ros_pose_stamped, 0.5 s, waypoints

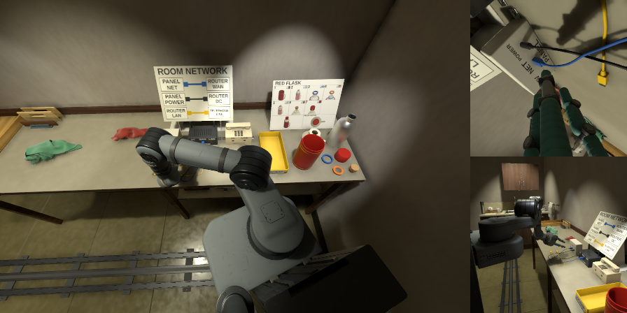R 672 281 86, 87 6 -49, -49 -4 -87, 34. Base. Camera 4 141 897, 50 -21 -84, -39 -92 0
pose: {position: {x: 0.6725, y: 0.2812, z: 0.0856}, orientation: {x: -0.632, y: 0.589, z: -0.345, w: 0.368}}
gripper: {position: 0.0340}
base: {forward: 0.0000, left: 0.0000, turn_left: 0.000}

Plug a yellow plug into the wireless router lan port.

pose: {position: {x: 0.6458, y: 0.2750, z: 0.0834}, orientation: {x: -0.776, y: 0.384, z: -0.223, w: 0.447}}
base: {forward: 0.0001, left: 0.0002, turn_left: 0.000}
